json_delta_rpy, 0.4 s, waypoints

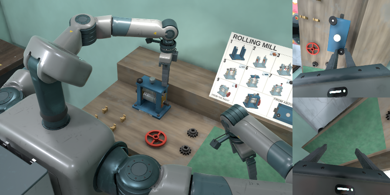R 505 -405 118, 25 -23 -94, 67 74 0, 120. L 714 51 166, -1 0 -100, 94 34 -1, 26. Base. Camera -285 -491 1008, 65 42 -64, 55 -84 1

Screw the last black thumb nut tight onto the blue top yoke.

{"right": {"position": {"x": 0.6, "y": 0.1, "z": -0.3}}, "left": {"position": {"x": 1.8, "y": 0.4, "z": -0.2}, "rotation": {"roll": 0.4, "pitch": -0.2, "yaw": -11.5}, "grip": 0.00}, "base": {"forward": -0.1, "left": 0.0, "turn_left": 0.0}}
